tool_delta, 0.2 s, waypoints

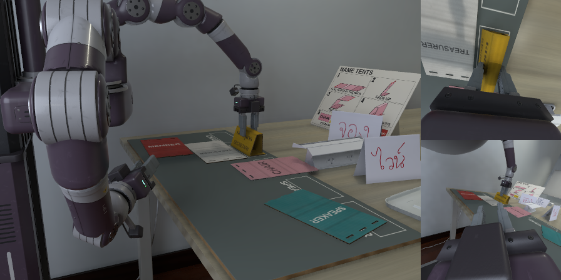R -146 287 815, 25 -17 95, 85 -43 -30, 30. L 133 325 1274, 0 100 0, 92 0 38, 33. Base. Camera 400, 0 27 96, 100 0 0

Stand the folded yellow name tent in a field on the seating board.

R500500500 L500500501500500500513 B500500500
